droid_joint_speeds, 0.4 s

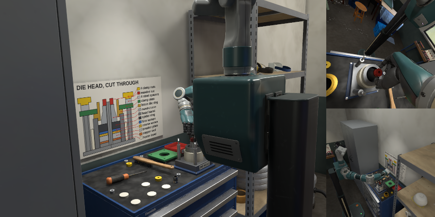R joints 101 58 -115 78 126 -101 -134, 463 -332 147, 1 1 -100, -87 50 0, 21, tips 14 22 124, 15 72 125, 7 44 74, -10 40 67, -21 39 60. Torso joints 851. Base. Camera -296 634 496, 69 -70 -16, -72 -70 -4

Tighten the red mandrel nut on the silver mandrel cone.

[0.11, -0.18, -0.14, 0.21, -0.47, -0.22, -0.93, 0.91, -0.001, 0.027, 0.000, 0.000, -0.026, 0.000, 0.000, 0.000, 0.000, 0.000, 0.000, 0.000, 0.000, 0.000, 0.000, -0.002, 0.000, 0.000, 0.000]
